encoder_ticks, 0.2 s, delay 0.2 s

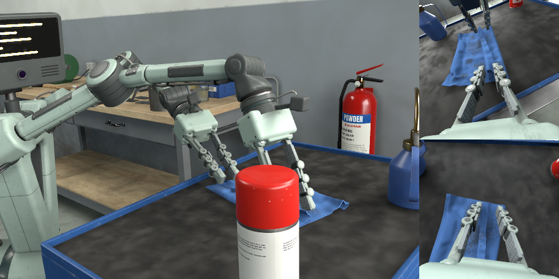R joints 117 2 116 42 41 66 24, 727 -550 31, 25 -44 -86, -87 -50 0, 35. L joints 117 -14 -111 60 -64 24 11, 625 -376 29, 40 -75 -53, -88 -47 0, 20. Torso joints 256. Camera 576 -1196 331, 3 96 -27, 100 -4 -6
3381,2069,3365,2523,2516,2803,2316,35,3375,1888,789,2735,1324,2321,2178,20,256

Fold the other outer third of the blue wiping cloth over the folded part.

3348,2059,3348,2467,2516,2796,2373,38,3328,1906,829,2683,1338,2361,2085,38,256
